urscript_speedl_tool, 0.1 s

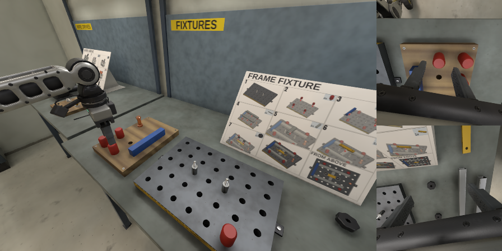R 448 183 172, 0 100 0, 86 0 -51, 110. L -268 299 376, 0 100 0, -66 0 75, 52. Base. Head 19 34. Camera 399, 0 56 83, 100 0 0

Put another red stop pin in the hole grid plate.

speedl(in_tool([0.000, 0.000, 0.000, 0.00, 0.00, 0.00]), a=5) # right
rq_move(0) # right
speedl(in_tool([-0.003, -0.002, 0.050, 0.00, 0.00, 0.00]), a=5) # left
rq_move(134) # left
set_base([0.000, 0.000, 0.00])
set_head([0.00, 0.00])
